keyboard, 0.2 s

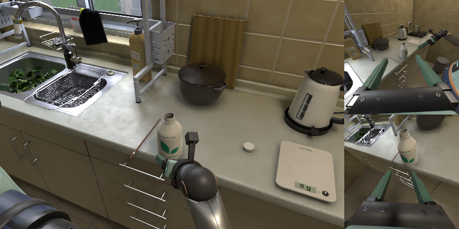R -10 526 471, -25 57 78, 94 34 6, 56. L -442 346 532, 93 24 26, 29 -5 -96, 80. Camera 666, -1 61 79, 100 1 0

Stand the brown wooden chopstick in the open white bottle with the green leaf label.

R> a34 f17 w25 k4 e4 l2 x5
